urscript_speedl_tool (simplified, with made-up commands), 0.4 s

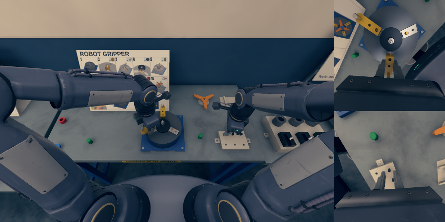R 267 586 310, 0 100 0, 26 0 97, 21. L -72 537 300, 0 100 0, 50 0 -87, 21. Base. Head 0 54. Camera 647, 0 81 58, 100 0 0

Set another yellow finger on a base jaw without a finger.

right: speedl(in_tool([0.000, 0.000, 0.000, 0.00, 0.00, 0.00]), a=5)
right: rq_move(205)
left: speedl(in_tool([0.003, 0.001, 0.010, 0.00, 0.00, -0.02]), a=5)
left: rq_move(255)
set_base([0.000, 0.000, 0.000])
set_head([0.00, 0.00])
